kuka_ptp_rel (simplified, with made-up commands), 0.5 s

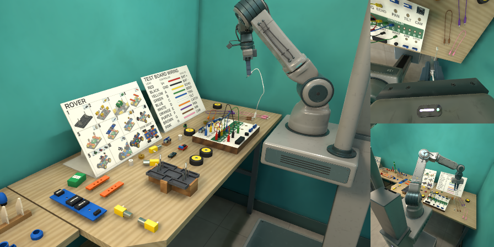R joints -21 43 -80 105 -145 -72 -91, 414 -272 293, -16 -6 -99, 36 -93 0, 10. Torso joints 533. Base. Camera -73 1168 609, 47 -80 -38, -85 -52 2

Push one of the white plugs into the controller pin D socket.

PTP_REL {A1 -5.35, A2 10.60, A3 2.07, A4 2.60, A5 0.94, A6 -1.21, A7 11.64}
GRIP(0.0)
